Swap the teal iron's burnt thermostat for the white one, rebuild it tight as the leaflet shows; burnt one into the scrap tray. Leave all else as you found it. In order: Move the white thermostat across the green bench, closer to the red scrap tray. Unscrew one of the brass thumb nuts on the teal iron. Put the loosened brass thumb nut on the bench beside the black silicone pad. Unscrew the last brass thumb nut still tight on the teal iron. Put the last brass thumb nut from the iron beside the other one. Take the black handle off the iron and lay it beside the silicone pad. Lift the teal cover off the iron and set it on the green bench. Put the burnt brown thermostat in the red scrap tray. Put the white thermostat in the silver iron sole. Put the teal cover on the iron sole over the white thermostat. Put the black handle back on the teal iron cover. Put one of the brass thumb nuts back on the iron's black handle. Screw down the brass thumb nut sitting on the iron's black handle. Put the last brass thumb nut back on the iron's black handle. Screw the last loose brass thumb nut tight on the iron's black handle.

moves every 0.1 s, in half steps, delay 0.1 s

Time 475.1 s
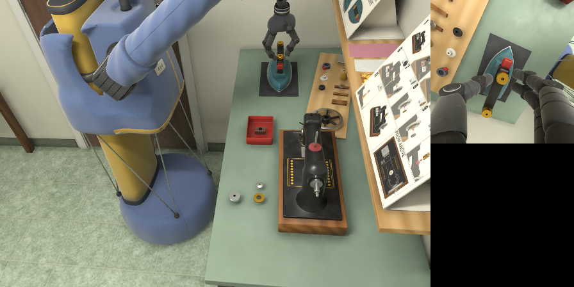C544 R553716595500600500407500463038t500469677i515529678m485530678e503585504

R499498506500400500500
R498498504500400500500e476474522
R497496502502400499500
R497496502502396499500
R496498500500396500500e474472530
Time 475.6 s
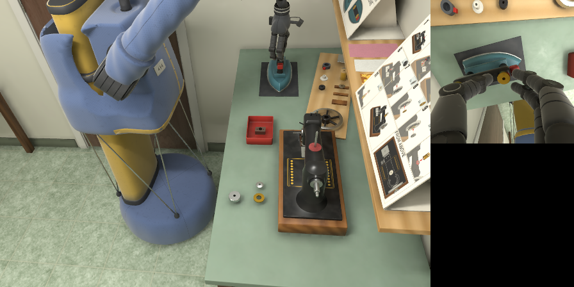C544 R553715596500600500477500403038t500469677i515529678m485530678e496577511

R497500502500398500500
R497500502500396500500
R496502500500394500500e473476536
R496500500502396499500
R498500501502398499500
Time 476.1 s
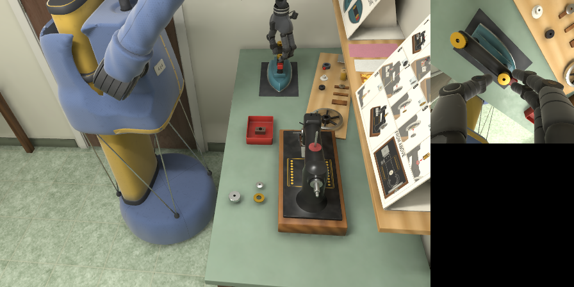C544 R552716596500600500567500426038t500469677i515529678m485530678e488570521

R498502501500398500500e475480542
R498502501500428500500
R498502501500468500500
hold
hold
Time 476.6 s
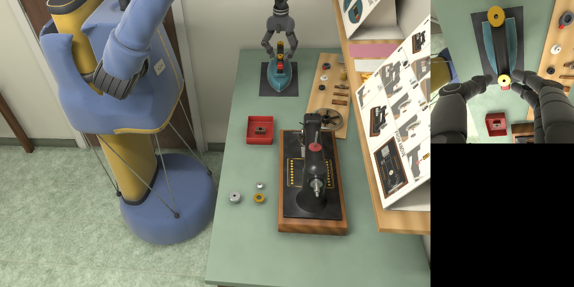C544 R552717596500600500595500470038t500469677i515529678m485530678e484567527

hold
hold
Rt500506500i500495500m500495500
Ri500497500m500496500
Rt500512496i500491498m500491498
Rt500504500i500496500m500497500
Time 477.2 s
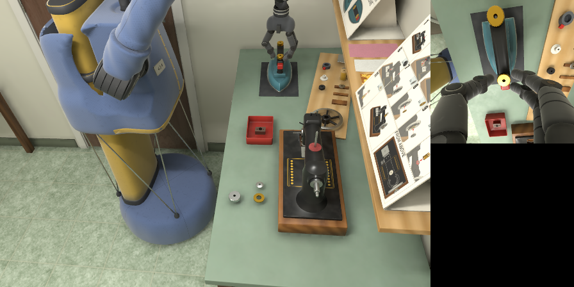C544 R552717596500600500595500469029t500474676i515526678m485526678e484567527

Rt500503501i500497501m500497501
Rt500496502i500498501m500498501
Ri500496501m500496501
Rt500510497i500493498m500493498
Rt500523491i500485494m500485494
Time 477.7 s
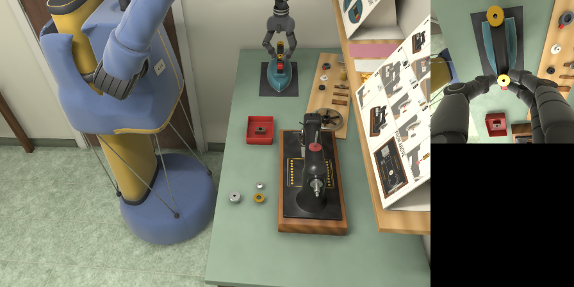C544 R552717596500600500595500469020t500478676i515520678m485520678e484567527

Rt500528487i500480491m500480491
R498498504500512500500t500522490i500483493m500484493
R499498503500550500500t500520492i500484494m500485495
R499498503499584498500t500518492i500485494m500486495
R499498503499600498500t500518493
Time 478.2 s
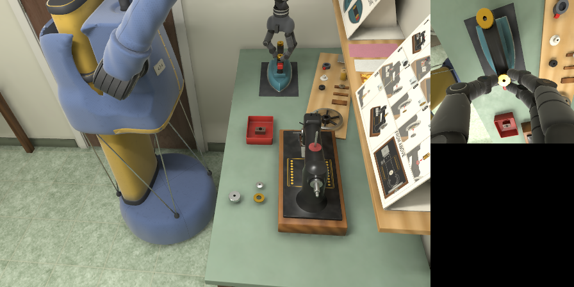C544 R552717596500600500580500439015t500481676i515519677m485518677e487569523

R500496504500602500500t500517493i500487495m500488496e531526466
R500498504500602500500t500516493m500489496
R499498503500602500500t500515494i500488495m500490496
R501498502500602500500i500488496e533530470
R501498502500602500500m500490497
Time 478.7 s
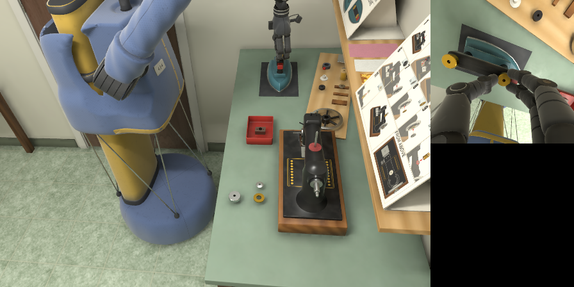C544 R553717596500600500496500400016t500481676i515519677m485518677e495576514

R499496503498600501500
R500498500498602501500t500514495m500491497e530532476
R498498501500602500500
R498498501500600500500t500513495i500490496
R498498501500602500500m500492497e526532481
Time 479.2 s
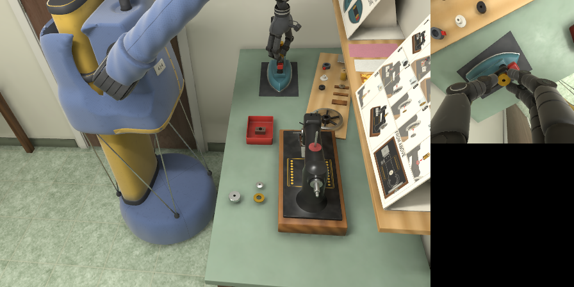C544 R553717596500600501417500445016t500480676i515519678m485518677e503585506

R498498501498602501500t500512496i500491497m500493498
R498498501498602501500t500511496i500492497m500494498
R497498499498602501500e526534481
R496500500500600500500t500510496
R496498500500602500500i500493497m500495498e523532483
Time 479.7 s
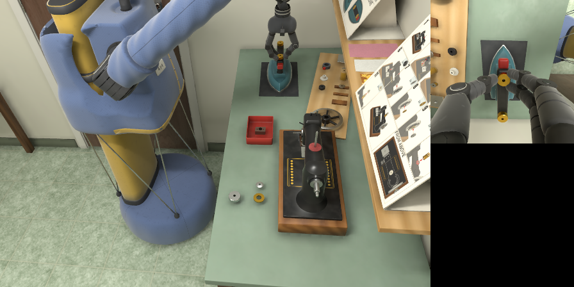C544 R553717595500600500406500535016t500480676i515519678m485519678e509593500

R496498500498602501500
R494498502498600501500t500511496m500494498
R494498502500600500500t500512495i500491497m500493497e521534484
R494498502500598500500t500513495
R495498503500598500500e518530491
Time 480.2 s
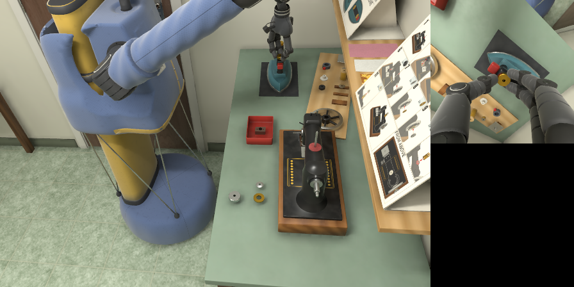C544 R553717594500600500473500596016t500480676i515519677m485519677e514601495

R495498503498598501500t500513495i500490497m500492498
R495498503500596500500t500514495
R495498503500596500500m500492497e515528490
R493498504500596500500t500513495m500492497
R494498506500596500500t500511496i500492497m500493497e517528496
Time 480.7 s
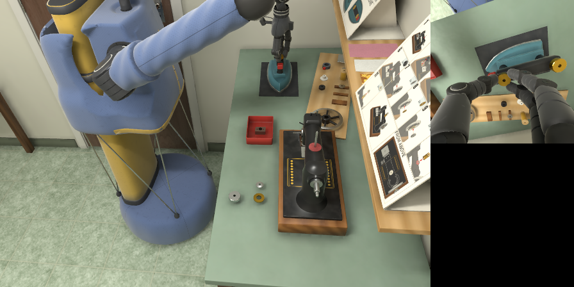C544 R552717594500600500560500580016t500481676i515519678m485519678e518608493

R497498507500596500500t500510496m500494498e516528495
R497498507501578502500t500509496
R499498506500540500500
R498498504500512500500
Rt500511496i500491497m500493498
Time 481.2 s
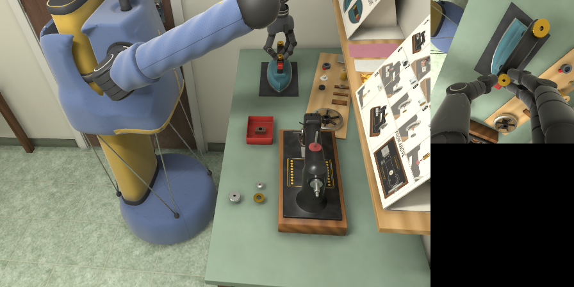C544 R552717595500600500593500537016t500480676i515519678m485519678e521613492

Rt500512495m500492497
Rt500507497i500495498m500496498e498494504
R499496503t500501500i500499500m500499500e493484507
R498494504500492500500t500499500i500501500m500502500e490480506
R498492504500480500500t500497500i500503500m500503500
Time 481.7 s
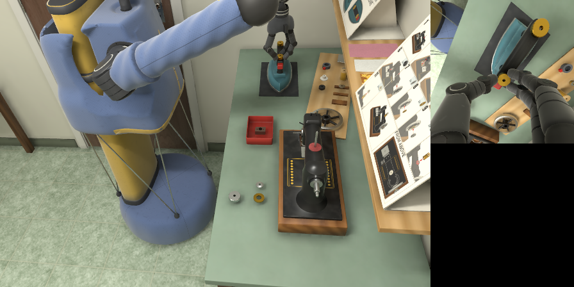C544 R552717595500600500592500539019t500479676i515520678m485520678e519610493

R499494503500472500500t500497500i500504500m500504500
R498496501500468500500t500493500i500507500m500506500
R498496501500456500500t500492500i500507500m500507500
R500494500500432500500m500505500e490480506
R501494502500412500500
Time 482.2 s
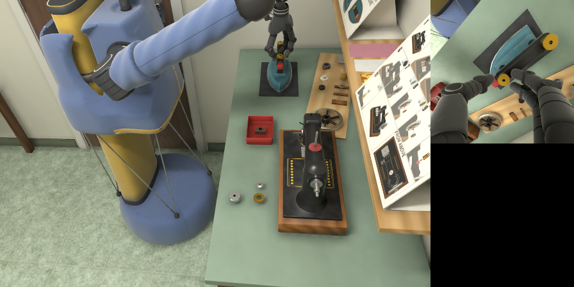C544 R552716595500600500569500572036t500470676i515528678m485529678e517606494

R499496503499402498500e483472511
R499498503500400500500
R501496502500400500500e483474511
R503498501500402500500
R501498502500400500500e482472513
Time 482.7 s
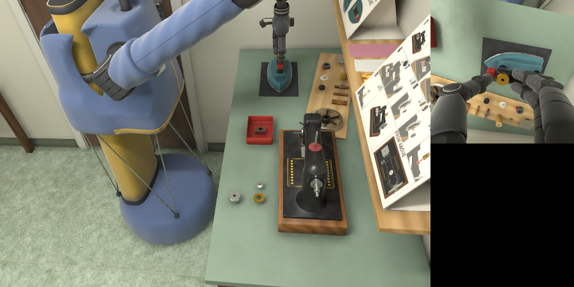C544 R552716595500600500484500599037t500469676i515529678m485529678e512598497

R499498503500400500500
R499496503500400500500e482472516
R500498504500400500500
R502498503502402499500e480472517
R499498503502402499500
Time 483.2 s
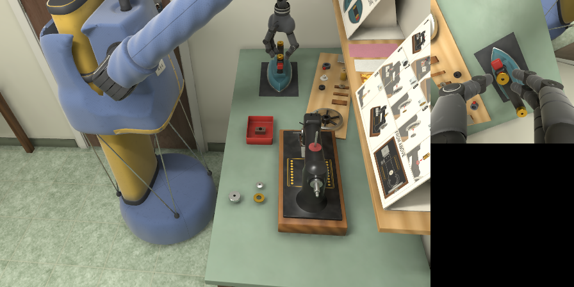C544 R553716595499600500411499546037t500469676i515529678m485529678e507590502

R498496504500400500500
R498498504500400500500e482472523
R499498506502400499500
R498498504502400499500e477472524
R498498504499400498500
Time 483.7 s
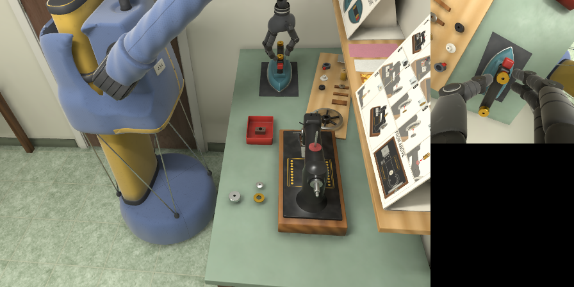C544 R553716596499600500411500455037t500469676i515529678m485529678e501582508

R498496504499398498500
R496498505500396500500e477474527
R497498502500396500500
R497498502500396500500e473474529
R497498502501398502500
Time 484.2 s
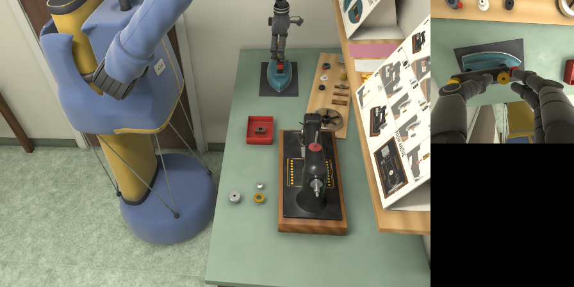C544 R553716596500600499486499401037t500469676i515529678m485529678e493574516

R497500502501396502500e473476532
R497500502502396499500
R496500500502396499500
R496500500500396500500e474480538
R497500499500396500500
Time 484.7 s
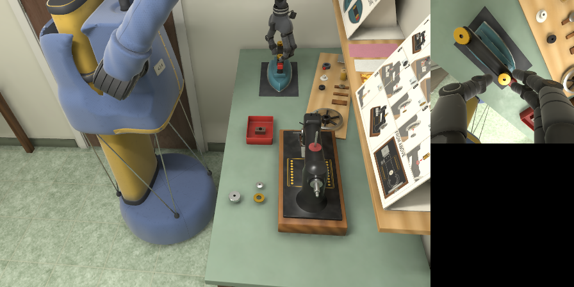C544 R552716596500600500574500433037t500469676i515529678m485529678e485567526

R498502501500410500500
R498502501500448500500
R498502501500482500500e508506495
hold
hold
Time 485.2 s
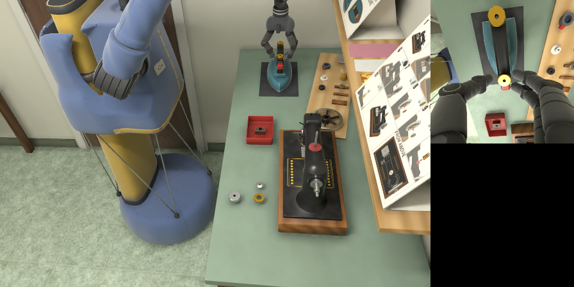C544 R552717596500600500595500470037t500469676i515529678m485529678e483566529

hold
Rt500501500i500498500m500499500
Rt500509500i500490500m500490500
Rt500505499i500496499m500496499
Rt500500501i500499500m500499500
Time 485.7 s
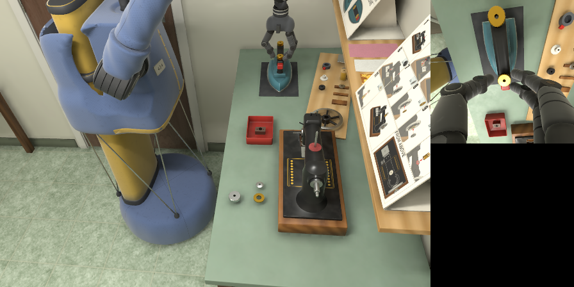C544 R552717596500600500595500470026t500475676i515523678m485524678e483566529

Rt500504500i500495500m500496500
Rt500503501i500496501m500496501
Rt500505500i500495500
Rt500505498i500495498m500496498
R498498501500502500500t500518492i500485494m500486494
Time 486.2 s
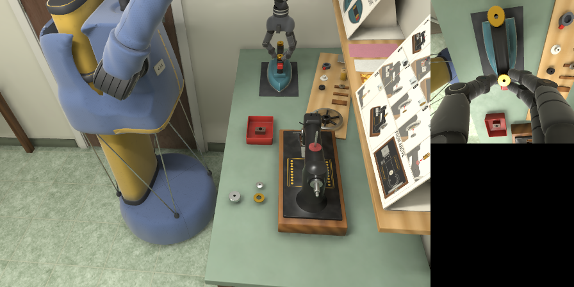C544 R552717596500600500595500470020t500479676i515520678m485521678e483566529

R499498503500532500500t500518492i500485494m500485494
R499498503500574500500m500487495
R499496503500600500500t500519491i500485494m500484494
R501496502500608500500e534526464
R499498503500606500500t500520491i500484494m500483494
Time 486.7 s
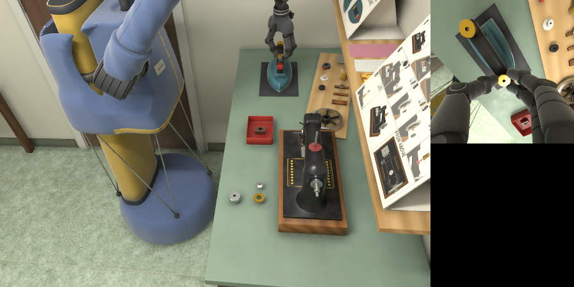C544 R552717596500600500557500418015t500481675i515518677m485519677e489570521

R499498503500604500500t500521491i500484494
R499496503498602501500
R499496503498602501500e531530474
R498498501500600500500
R498498501499602498500t500519492i500485495m500485495
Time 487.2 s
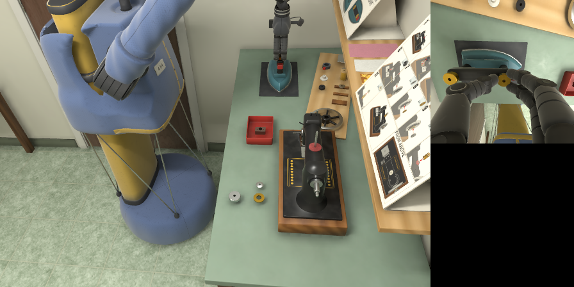C544 R553717596500600500465500406015t500481675i515518677m485519677e497578512

R498498501500602500500t500518492i500486495m500486495e530532476
R497498502498602501500i500487495
R497498502498600501500t500516493i500488495m500487495
R497498502500600500500m500488496e527534476
R496498500500602500500t500515494i500489496
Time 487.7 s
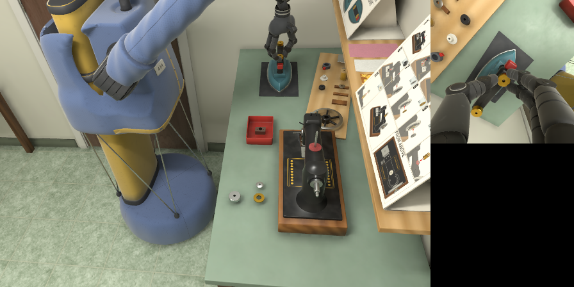C544 R553717595500600500403500474015t500481675i515517677m485519677e504586505

R495498503500602500500t500516494
R497496502500600500500m500489496e524532482
R497496502500602500500
R495496503498602501500e522532486
R495498503498602501500t500514494i500491496m500490496
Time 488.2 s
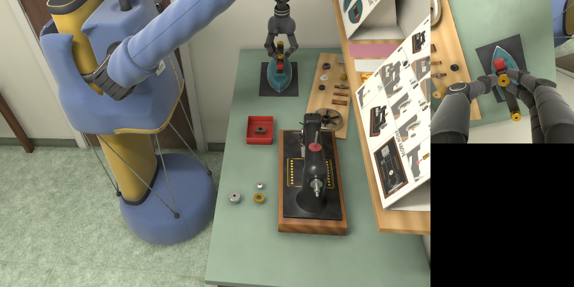C544 R553717594500600500423500564015t500480676i515517677m485519677e510595499

R495496503500600500500i500492497m500491497e520532487
R497496502500600500500t500513495
R497496502500598500500e519530488
R495496503500596500500
R495496503500596500500e518528491
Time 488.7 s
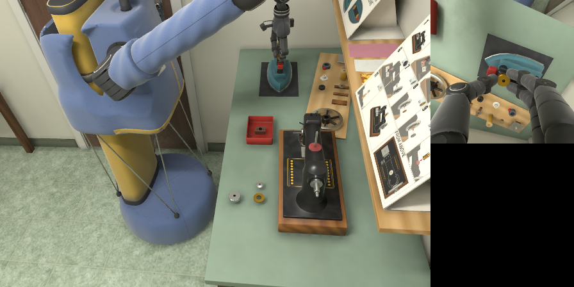C544 R552717594500600500504500600016t500480676i515517677m485519678e515603495

R498496504500598500500
R498496504500598500500e516528492
R498496504500596500500
R498496504500596500500e516528495
R498496504500588500500
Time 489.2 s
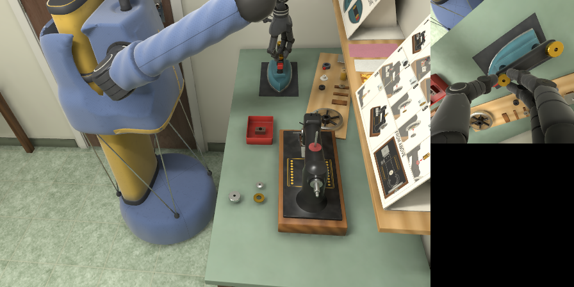C544 R552717595500600500581500559016t500480676i515517677m485519678e519610493

R498496504500554500500
hold
R498496501
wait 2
Rt500511495i500493497m500492497
R498494501t500505498i500497499m500496499e493488504
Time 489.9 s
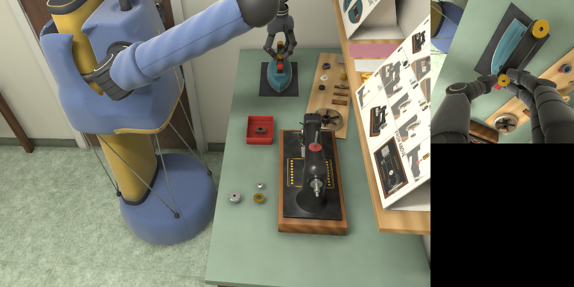C544 R552717595500600500593500538016t500480676i515518677m485519678e520612492

Rt500499500i500501500m500501500e486474509
R498492504500488500500t500498500i500501500m500502500e481464512
R497492502500474500500t500497500i500502500m500503500e484470508
R498492501500468500500t500497500i500503500m500503500e490484504
R498496501500464500500t500493500i500509500m500507500e495492503
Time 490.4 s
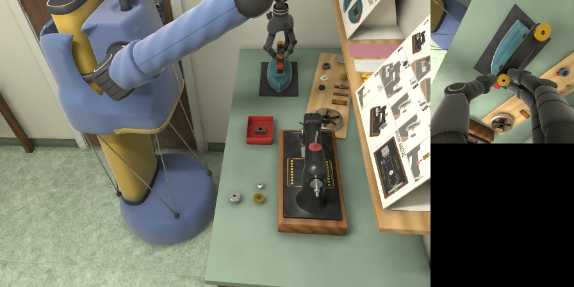C544 R551716595500600500587500549022t500477676i515520678m485523678e516604494

R501496502500442500500t500493501i500509500m500508500
R501494502500418500500m500505500e486478509
R501496502500406500500i500503500
R498498501500402500500e483474511
R501498502500402500500t500499500
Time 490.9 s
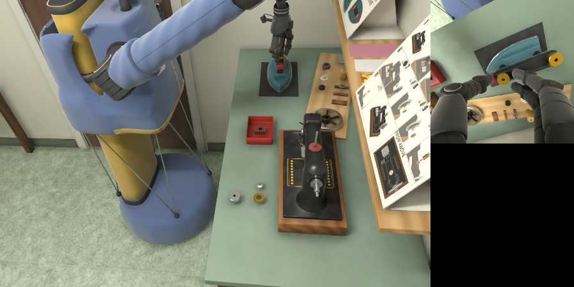C544 R552716595500600500538500593037t500470677i515529678m485530678e512598497

R501498502500408500500
R501498502500414500500e496492505
R499498503500410500500
R499498503500406500500
R500498504500402500500e483474518
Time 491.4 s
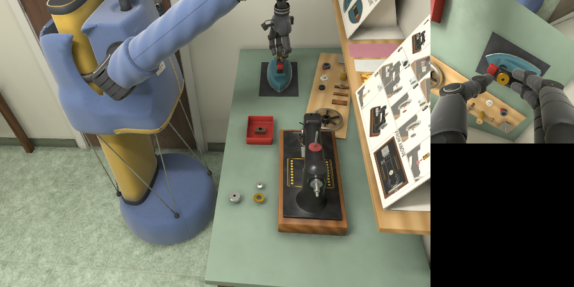C544 R552716595499600500454500589038t500469677i515530678m485530678e509593499

R500498504500400500500
R500498504502400499500e480470520
R499498506502400499500
R498498504499402498500
R498498504499400498500e477474524
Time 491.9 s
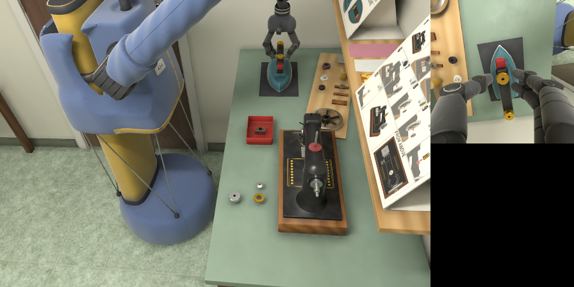C544 R553716595499600500401499516038t500469677i515530678m485530678e503585505

R498498504500398500500
R498498504500398500500e476472525
R498498504502396499500
R498498504500396500500e473472529
R498496501500396500500
